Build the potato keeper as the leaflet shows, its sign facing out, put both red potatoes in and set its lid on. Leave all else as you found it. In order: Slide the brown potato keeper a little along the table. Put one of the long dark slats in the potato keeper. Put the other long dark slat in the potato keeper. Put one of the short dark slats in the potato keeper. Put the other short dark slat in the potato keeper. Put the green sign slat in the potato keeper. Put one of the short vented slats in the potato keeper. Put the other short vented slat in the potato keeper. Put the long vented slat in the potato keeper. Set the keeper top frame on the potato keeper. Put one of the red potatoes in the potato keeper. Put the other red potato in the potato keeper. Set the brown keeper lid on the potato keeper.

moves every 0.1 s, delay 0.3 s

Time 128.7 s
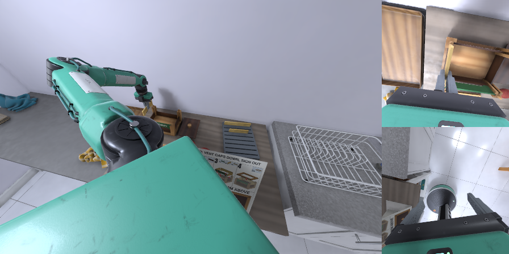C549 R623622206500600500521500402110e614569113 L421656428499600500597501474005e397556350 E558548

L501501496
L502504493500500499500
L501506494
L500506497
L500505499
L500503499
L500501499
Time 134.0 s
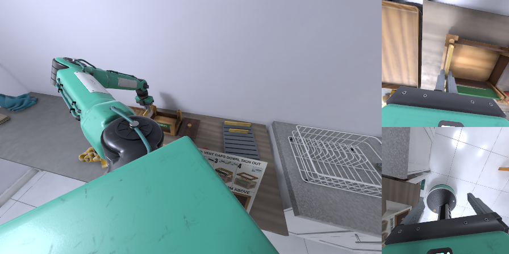C549 R623622206500600500521500402110e614569113 L421663426500600500597500474005e399557352 E558548

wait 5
L500502499
L500505499501499500500
L500509499
L500513498
L500515499
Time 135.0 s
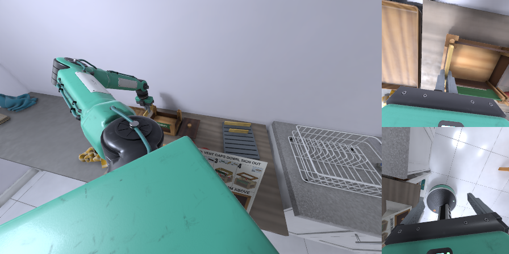C549 R623622206500600500521500402110e614569113 L421664426500600500597500474005e400557352 E558548

L500513499
L500509499
L500506499
L500502499
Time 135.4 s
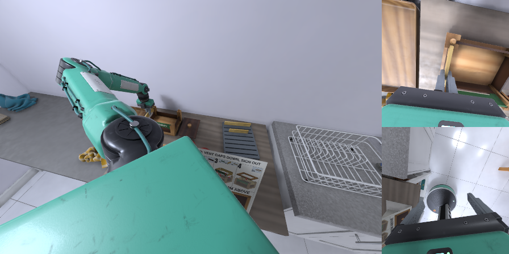C549 R623622206500600500521500402110e614569113 L421670426500600500597500475005e402559355 E558548

hold
hold
hold
hold
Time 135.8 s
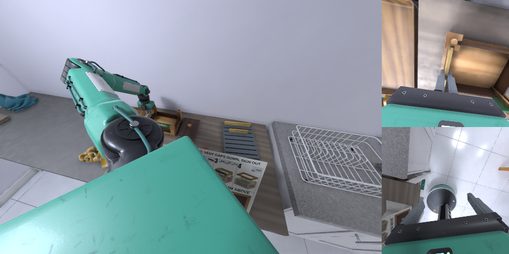C549 R623622206500600500521500402110e614569113 L422673426500600500597500475005e403559356 E558548

hold
hold
hold
L500500499500500500519
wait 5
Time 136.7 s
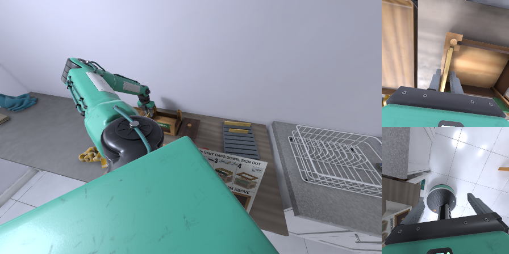C549 R623622206500600500521500402110e614569113 L422673426500600500597500475024e403559356 E558548

L500489499e494500494
L500478499
L501467499
L506462498500501500500
L518470495500505500500
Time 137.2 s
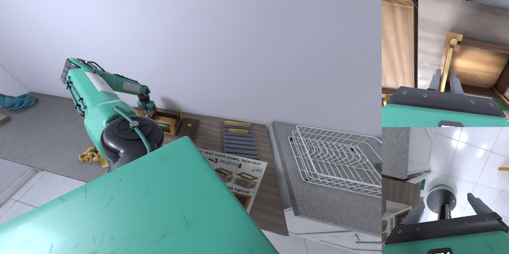C549 R623622206500600500521500402110e614569113 L422670426500600500597500475024e401559353 E558548

L530482493500509500500
L540492491500511500500
L545497490500512500500
L546499490500512500500
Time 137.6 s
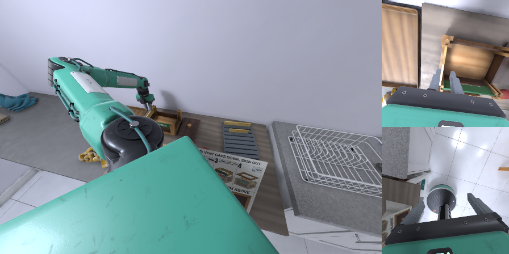C549 R623622206500600500521500402110e615569113 L427657425500600500595500470024e398556350 E558548

L545499491500512500500
L545500491500513499500
L546500490500513499500
L546499490500512500500
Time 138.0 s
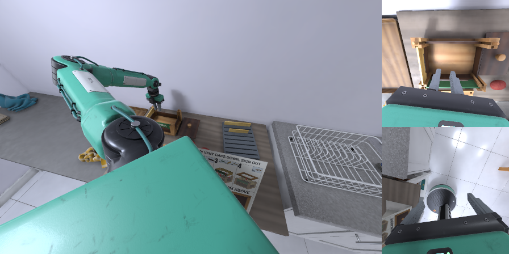C549 R623622206500600500521500402110e614569113 L446656422500600501589501454024e401556354 E558548

L546498491500512500500
L546498491500513500500
L546499491500513500500
L545500491500512500500
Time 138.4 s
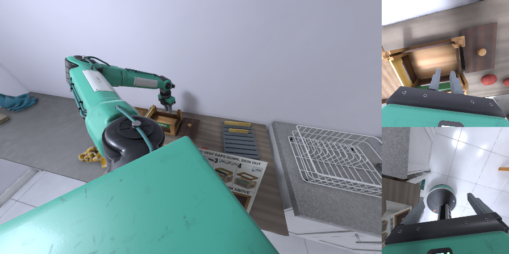C549 R623622206500600500521500402110e614569113 L466656418500600501579500438024e408559360 E558548

L545500490500512500500
L546499490500513499500
L545499490500513499500
L545499491501512500500
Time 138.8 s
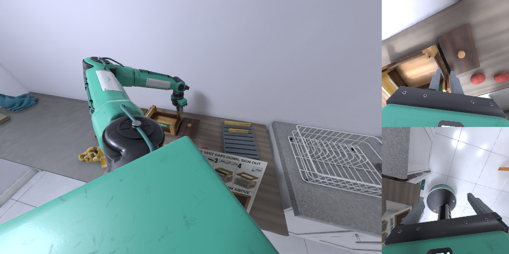C549 R623622206500600500521500402110e614569113 L486656415500600500565500424024e418563367 E558548

L545499492501512500500e532507516
L545499492500512500500
L546499492500512500500
L546500491500513500500
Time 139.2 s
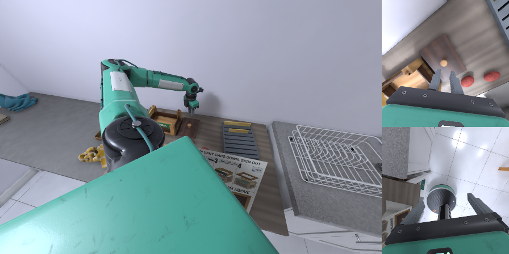C549 R623622206500600500521500402110e614569113 L503656411500600501552501415024e426566371 E558548

L546499491500513500500
L544499491500512500500e540505510
L544499491500512499500
L544498492501512499500
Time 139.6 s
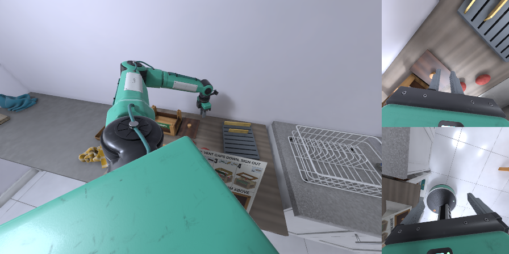C549 R623623206500600500521500402110e614569113 L526657408500600500532500405024e445570378 E558548

L543499492501512500500
L544499491500513500500
L544499491500513500500
L544501491500512500500
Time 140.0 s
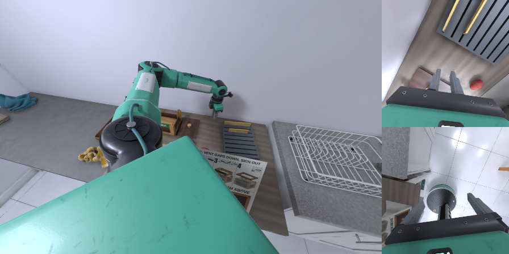C549 R623622205500600500521500402110e614569113 L543657405500600500517500401024e457571380 E558548

L543504491500512499500
L542510490501509499500e543507494
L539516490501505500500
L537522490
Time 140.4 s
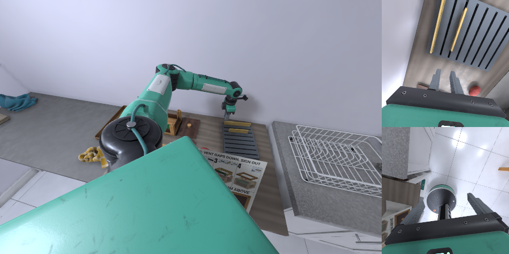C549 R623622205500600500521500402110e613569113 L564657401500600500496500400024e479575380 E558548

L533527491
L523527494
L512526496
L504521499
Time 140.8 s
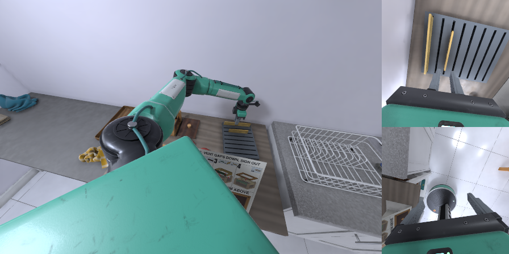C549 R623623205500600500521500402110e613569113 L581666397500600500489500401024e497582376 E558548

L501516499500501499500
L499509500
hold
hold
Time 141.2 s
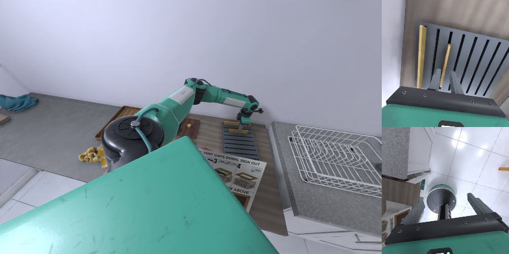C549 R623623205500600500521500402110e613569112 L586676395500600500489500401024e502587373 E558548

hold
hold
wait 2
L498499500
hold
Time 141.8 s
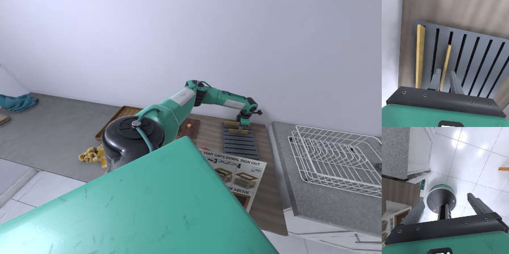C549 R623623205500600500521500402110e613569113 L587679396500600500488500401024e503588373 E558548

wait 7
L500506500
L500513500e510506495
L500517499
L499516500
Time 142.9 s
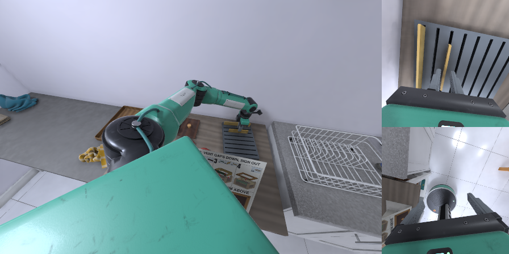C549 R623623205500600500521500402110e613569113 L587679396501600500488500401024e503589372 E558548

L499510499
L499502499500500500500
hold
hold
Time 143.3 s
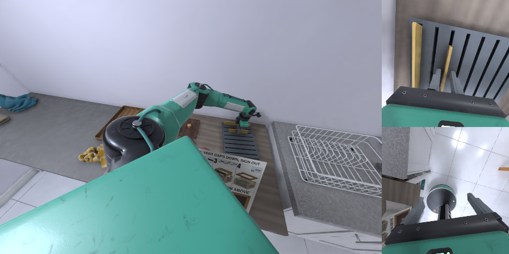C549 R623623205500600500521500402110e613569113 L587686396500600500488500401024e505591371 E558548

L499499500500500500476
hold
hold
hold
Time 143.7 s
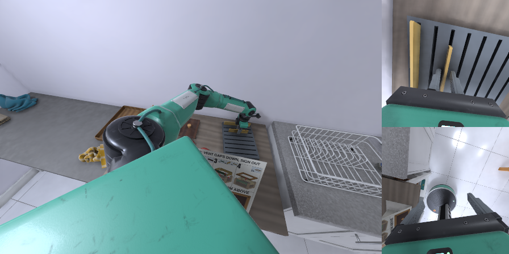C549 R623623205500600500521500402110e613569113 L587686396500600500488500401024e505591371 E558548

hold
hold
L499489499
L499477500
L497465500
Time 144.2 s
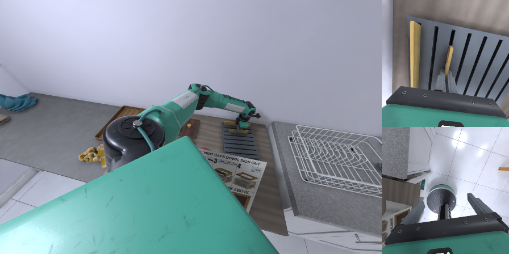C549 R623623205500600500521500402110e613569113 L587686396500600500488500401005e506591370 E558548

L493460501
L484459503e481477512
L475463506
L469467507
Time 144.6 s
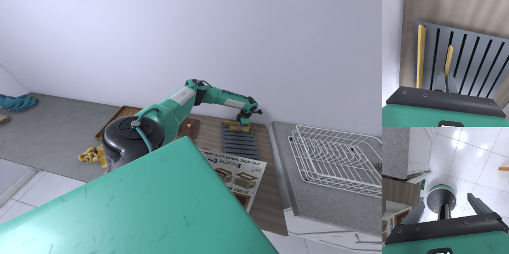C549 R623623205500600500521500402110e613569113 L586673396500600500488500401005e500585374 E558548

L467470507
L466473507
L465477506500499500500
L464482506500493500500
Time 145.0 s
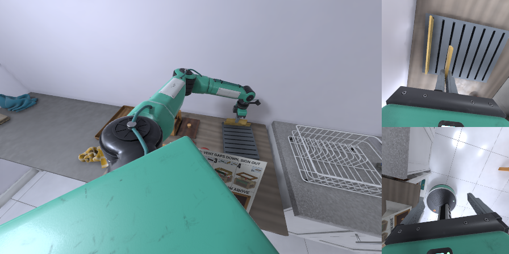C549 R623622205500600500521500402110e613569112 L576660399500600500488500401005e490578378 E558548

L463488506499487500500
L462494506499485500500e470493501
L462499505500484500500
L462499504500484501500
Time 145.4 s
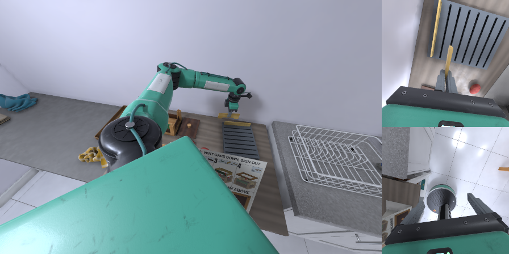C549 R623622205500600500521500402110e613569113 L561651402501600501495501400005e474572381 E558548

L461499503500483501500
L462498504500483500500
L462497504500484500500
L462498504499484500500
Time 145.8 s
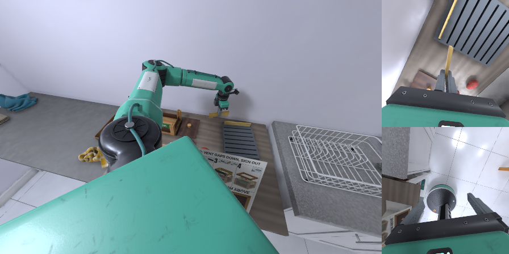C549 R623622205500600500521500402110e613569113 L543650404500600500523500403005e456570380 E558548

L461499504499484500500
L461499504500483500500
L462499503500484500500
L461500503500484500500
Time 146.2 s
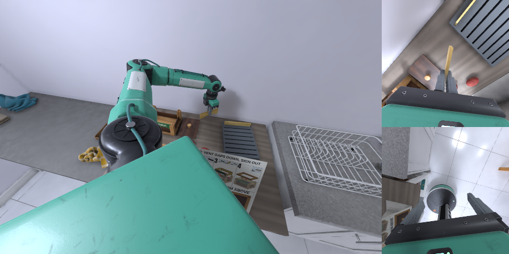C549 R623622205500600500521500402110e614569113 L529650406500600500543500410005e445568378 E558548

L461500503500483500500
L462499504500483500500
L463498504500484500500
L462499504500484500500
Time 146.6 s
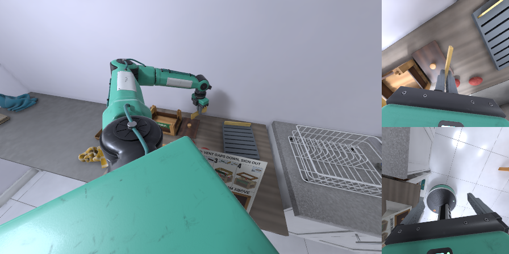C549 R623622206500600500521500402110e614569113 L510650409500600500566500425005e429566373 E558548

L462499504500484500500
L462499504500484500500
L462500504500484500500
L463500504500483500500
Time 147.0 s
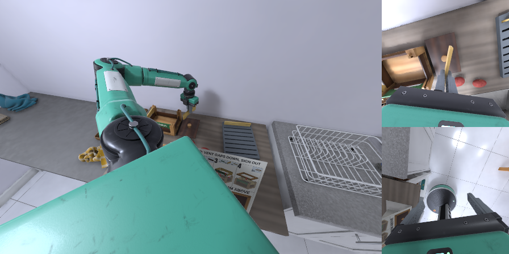C549 R623622206500600500521500402110e614569113 L494650411501600500583500444005e418563367 E558548

L465500504500484500500e482497488
L471503502500487501500
L479507501500491500500
L488511500500495500500
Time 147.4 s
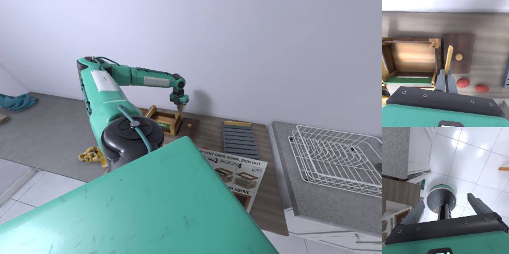C549 R623622206500600500521500402110e614569113 L478651413501600500594499465005e409560361 E558548

L496512499
L500508499
hold
hold
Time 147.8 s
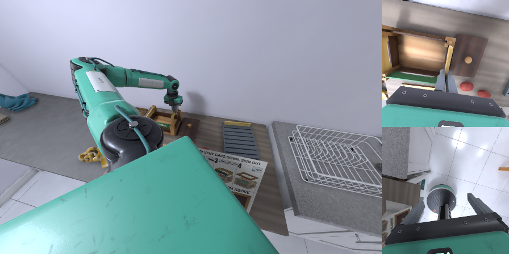C549 R623622206500600500521500402110e614569113 L473655414500600500597500474005e408560360 E558548

L499498498
hold
hold
hold
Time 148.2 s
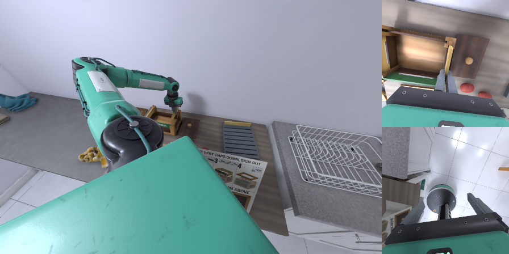C549 R623622206500600500521500402110e614569113 L473656414500600500597500474005e408560360 E558548

L501499498
hold
hold
hold
hold
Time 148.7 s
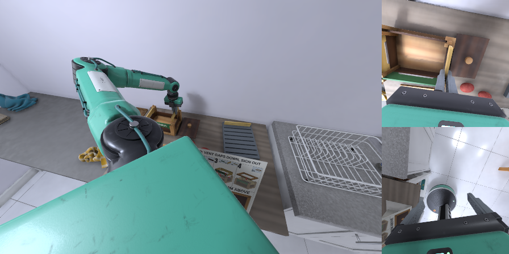C549 R623622206500600500521500402110e614569113 L473656413500600500597500474005e408560360 E558548

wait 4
L499501499
L499503499500499500500
L499504499
L499504499
L499503499
L499502499
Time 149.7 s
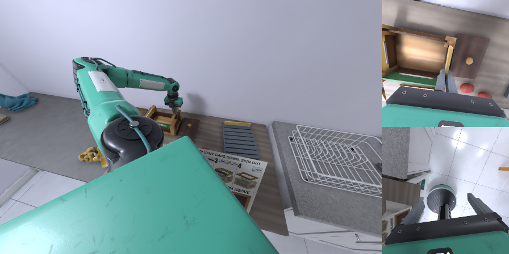C549 R623622206500600500521500402110e614569113 L473657414500600500597500475005e409560360 E558548

hold
L500499499
hold
hold
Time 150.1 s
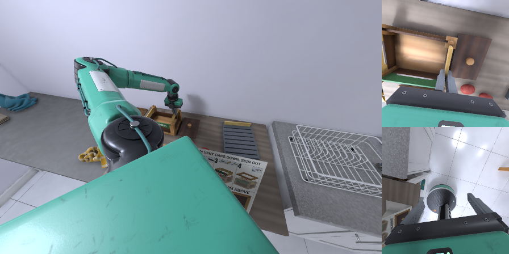C549 R623622206500600500521500402110e614569113 L473659414500600500597500475005e409560361 E558548

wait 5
L500500499
hold
L500500498
hold
hold
hold
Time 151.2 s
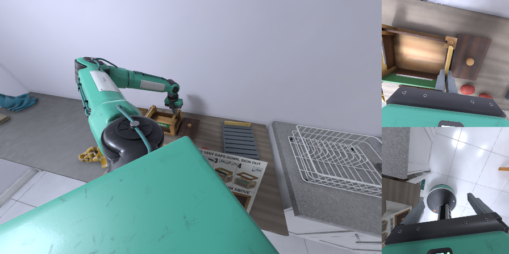C549 R623622206500600500521500402110e614569113 L473659413500600500597500475005e409560361 E558548

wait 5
L499500499
hold
L500501499
L500502499
L500502499
L500502499
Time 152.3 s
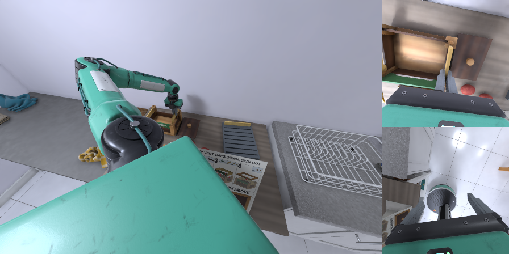C549 R623622206500600500521500402110e614569113 L473660414500600500597500475005e409560361 E558548

L499502499
L499502498
hold
L500501499
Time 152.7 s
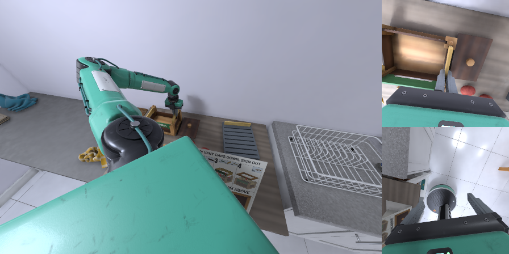C549 R623622206500600500521500402110e614569113 L473661414500600500597500475005e410560362 E558548

hold
hold
hold
hold
hold
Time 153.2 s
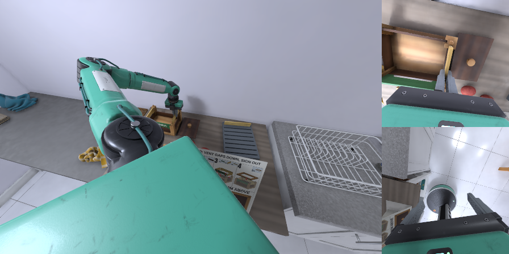C549 R623622206500600500521500402110e614569113 L473662413500600500597500475005e410560362 E558548

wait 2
L499502499
L499506499
L500511499
L500513499
L500514500
L500514500
L500511500
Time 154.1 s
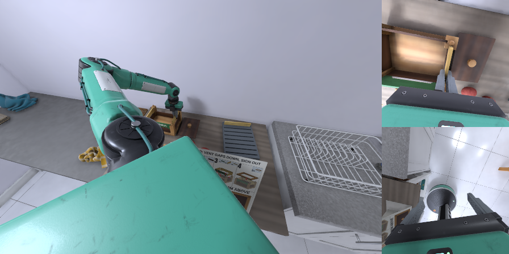C549 R623622206500600500521500402110e614569113 L473665413500600500597500475005e412561363 E558548

L500507500
hold
hold
hold
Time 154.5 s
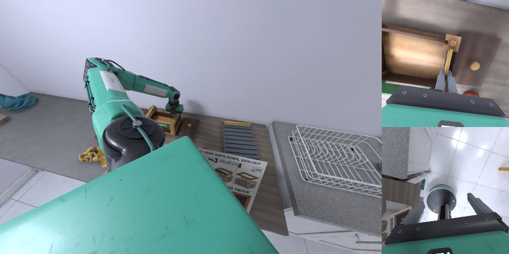C549 R623622206500600500521500402110e614569113 L473671414500600500597500475005e414562365 E558548

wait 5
L499499500500500499519
hold
hold
L500499499
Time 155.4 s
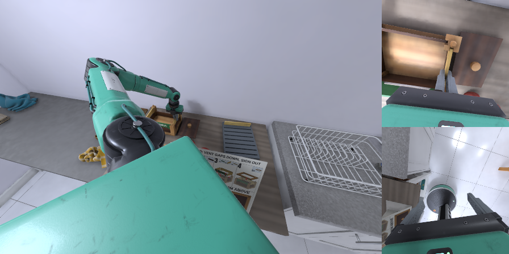C549 R623622206500600500521500402110e614569113 L473672414500600500597500475005e415562365 E558548

hold
hold
L499488499
L499477499
L501467499
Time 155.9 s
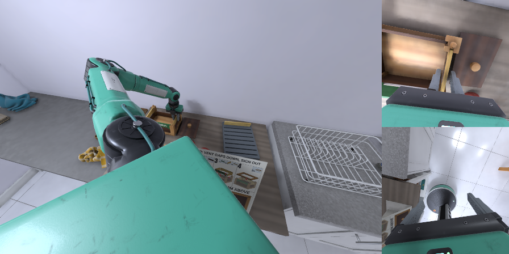C549 R623622206500600500521500402110e614569113 L473672414501600500597499475024e415562365 E558548

L505463498500501500500
L515472498500506501500
L527485498500513501500
L535495499500516500500
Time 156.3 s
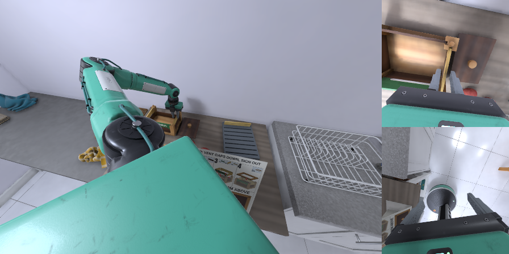C549 R623622206500600500521500402110e614569113 L473662414501600500597499474024e410560361 E558548

L539500499500517500500
L539502498500517500500
L539502497501517500500
L540501496501517500500
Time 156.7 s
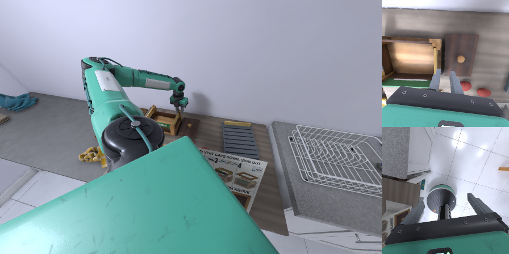C549 R623622206500600500521500402110e614569113 L483656414501600500592499460024e414561365 E558548

L542500497500517500500e532507516
L542500498500517500500
L541500497500517500500
L540501497500516500500
